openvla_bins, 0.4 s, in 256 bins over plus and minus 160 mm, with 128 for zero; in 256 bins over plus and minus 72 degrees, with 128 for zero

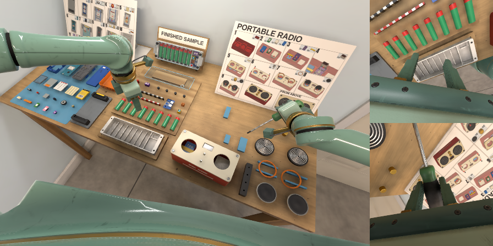R 340 -33 605, 19 -26 95, -59 -80 -10, 31. L -177 -76 630, 0 52 85, 47 75 -46, 50. Base. Camera 637, 0 -53 -85

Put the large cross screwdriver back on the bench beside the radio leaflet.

151 132 145 112 127 153 49 127 129 129 128 128 128 117 128 128 128
